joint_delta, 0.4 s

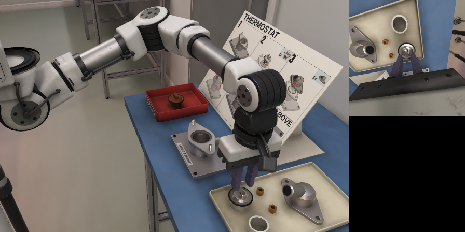R joints -3 108 88 97 72 89 8, 588 -380 75, 0 0 -100, -98 21 0, 22. Torso joints 559. Camera 231 -688 568, 42 69 -58, 86 -52 0

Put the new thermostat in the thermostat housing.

R503498503500503497498500
